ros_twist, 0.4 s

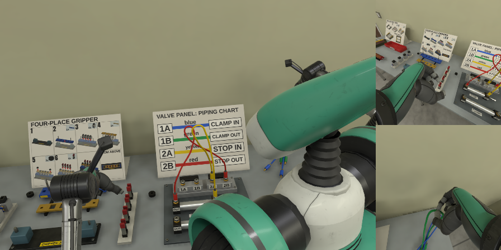R 561 -600 1142, 35 19 -92, 44 -90 -2, 0, tips 18 35 107, 19 52 109, 7 45 66, -10 42 58, -21 41 53. L 398 292 1192, 16 -62 -77, -97 -25 0, 14, tips 15 -26 124, 15 -67 125, 6 -43 74, -10 -40 66, -22 -40 59. Base. Camera -236 436 1673, 76 -46 -45, -54 -84 -6

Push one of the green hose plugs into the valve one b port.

right_twist: {linear: {x: -0.004, y: 0.016, z: 0.166}, angular: {x: 0.08, y: -0.15, z: 0.27}}
right_gripper: {position: 0.000}
right_thumb: {thumb_x: 0.002, thumb_y: 0.004, thumb_z: -0.002}
right_index: {index_x: 0.001, index_y: -0.002, index_z: -0.002}
right_middle: {middle_x: 0.000, middle_y: 0.000, middle_z: -0.003}
right_ring: {ring_x: 0.000, ring_y: 0.000, ring_z: 0.000}
right_little: {little_x: 0.000, little_y: 0.000, little_z: 0.000}
left_twist: {linear: {x: 0.000, y: 0.000, z: 0.000}, angular: {x: 0.00, y: 0.00, z: 0.00}}
left_gripper: {position: 0.014}
left_thumb: {thumb_x: 0.000, thumb_y: 0.000, thumb_z: 0.000}
left_index: {index_x: 0.000, index_y: 0.000, index_z: 0.000}
left_middle: {middle_x: 0.000, middle_y: 0.000, middle_z: 0.000}
left_ring: {ring_x: 0.000, ring_y: 0.000, ring_z: 0.000}
left_little: {little_x: 0.000, little_y: 0.000, little_z: 0.000}
cmd_vel: {linear: {x: 0.000, y: 0.000}, angular: {z: 0.000}}
